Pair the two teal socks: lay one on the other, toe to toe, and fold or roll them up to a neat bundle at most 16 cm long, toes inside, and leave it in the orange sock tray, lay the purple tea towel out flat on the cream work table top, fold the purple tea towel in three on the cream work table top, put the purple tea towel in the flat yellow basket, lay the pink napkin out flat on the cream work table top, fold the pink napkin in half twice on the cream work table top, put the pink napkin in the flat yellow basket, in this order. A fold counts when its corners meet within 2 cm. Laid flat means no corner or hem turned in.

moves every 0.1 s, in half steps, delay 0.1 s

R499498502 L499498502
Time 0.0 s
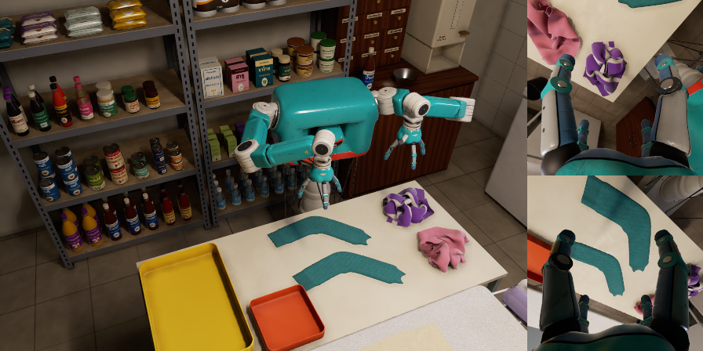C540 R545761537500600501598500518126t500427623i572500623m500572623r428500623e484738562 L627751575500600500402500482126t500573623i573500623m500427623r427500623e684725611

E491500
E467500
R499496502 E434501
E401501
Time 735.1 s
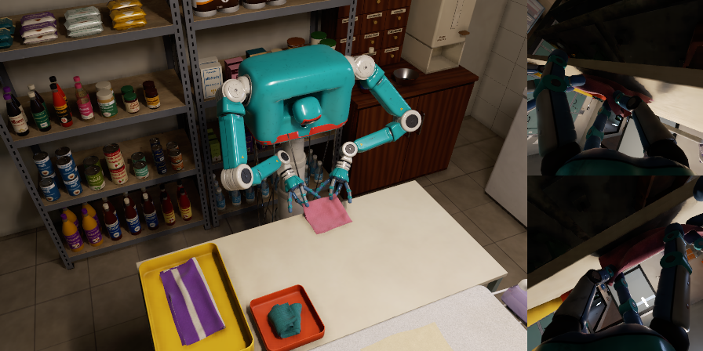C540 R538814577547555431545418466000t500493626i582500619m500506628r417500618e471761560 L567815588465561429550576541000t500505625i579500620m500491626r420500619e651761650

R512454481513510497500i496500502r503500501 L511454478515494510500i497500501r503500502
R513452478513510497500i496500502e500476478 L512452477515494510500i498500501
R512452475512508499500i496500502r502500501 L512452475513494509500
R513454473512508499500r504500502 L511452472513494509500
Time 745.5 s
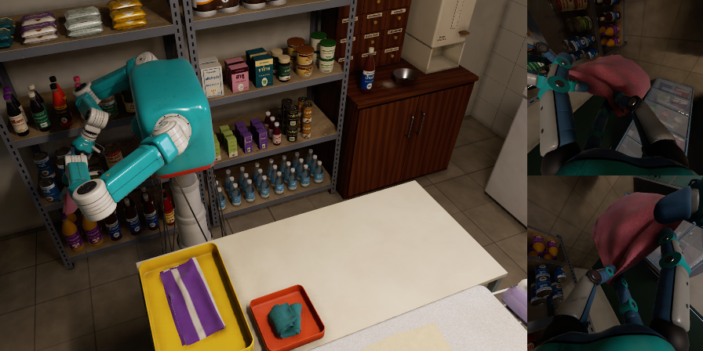C540 R306767590448579469423441478000t500493626i576500622m500506628r425500622e306736672 L314767560458578546578557474000t500505625i575500622m500491626r424500622e378709477

B544455525
B538456526
B531456526
B524456526
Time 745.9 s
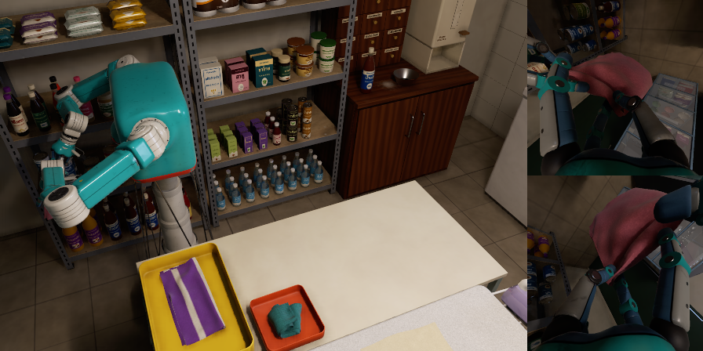C540 R289767584448579469423441478000t500493626i576500622m500506628r425500622e286736665 L297767554458578546578557474000t500505625i575500622m500491626r424500622e358709470

B517457526
B509457526
R504496500 B504457528
B501458519
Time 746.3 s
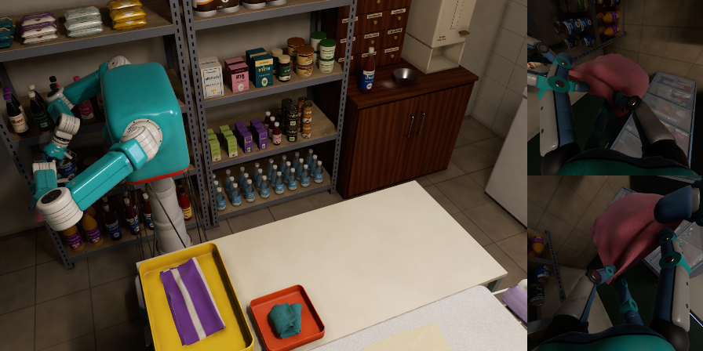C540 R286767580449579466424441475000t500493626i576500622m500506628r425500622e281736662 L295767550456578544579557477000t500505625i575500622m500491626r424500622e357709469

B500460512
B501460515
B501461523
B500461537
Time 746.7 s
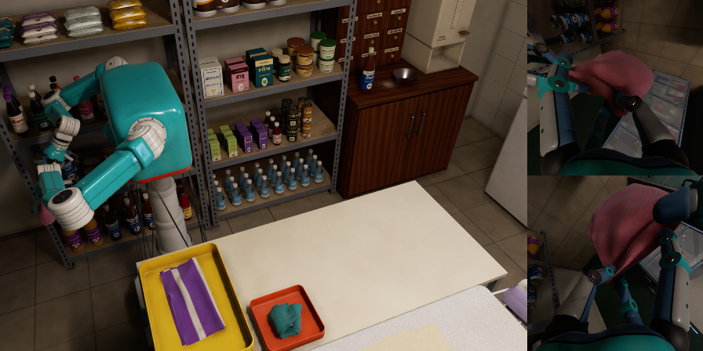C540 R287767575451579463425440470000t500493626i576500622m500506628r425500622e276736655 L298767546453578541580557482000t500505625i575500622m500491626r424500622e367709468

B499462539
B499465534
B499466544
R500498500 L498498499 B498466559
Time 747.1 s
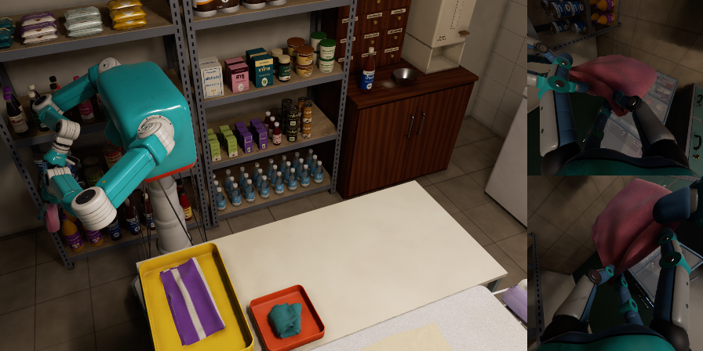C540 R291767566455579459429440463000t500493626i576500622m500506628r425500622e272736646 L305767539449578536581558490000t500505625i575500622m500491626r424500622e379709468

B497468563
R506496499 L506496499 B496472557
B496474563
B496475574
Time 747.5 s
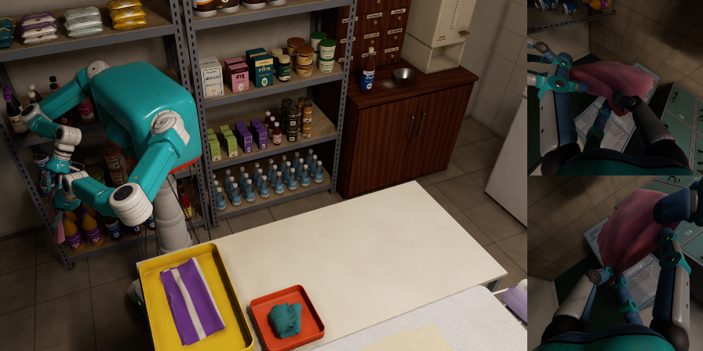C540 R300767552464579451437440450000t500493626i576500622m500506628r425500622e267736628 L319767528443578526582557505000t500505625i575500622m500491626r424500622e404709472

R503496497 B496478578
L506496501 B496481574
B496485576
B496487582
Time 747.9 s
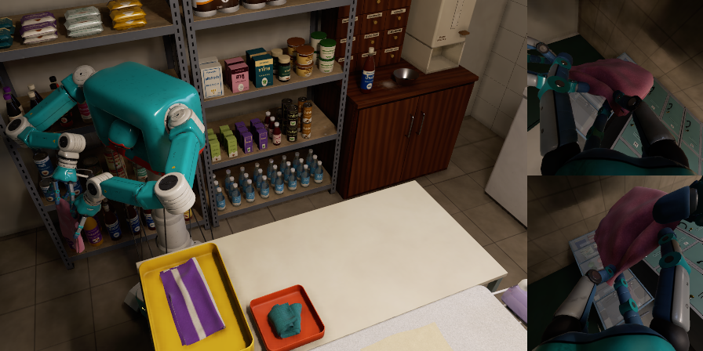C540 R316767535478579443452440436000t500493626i576500622m500506628r425500622e265736597 L341767516439578510578557526000t500505625i575500622m500491626r424500622e440709486

L502498499500498500500 B497489584
R503496501 B498493582
R501498502500498500500 B499496582
B499498585
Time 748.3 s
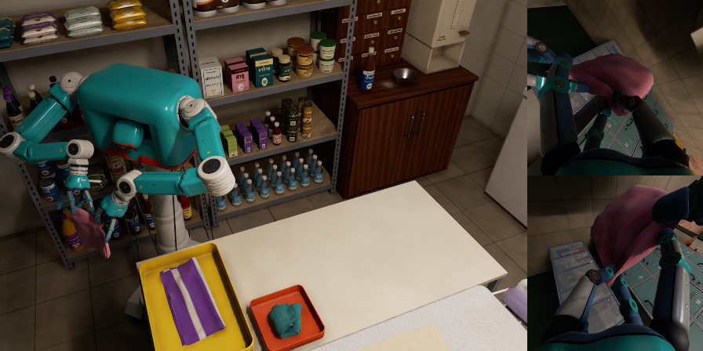C540 R336767523492579440470440426000t500493626i576500622m500506628r425500622e270736571 L364767511438578495568557545000t500505625i575500622m500491626r424500622e467710506

B499500586
L502496502 B501504582
B501507578
B502509578
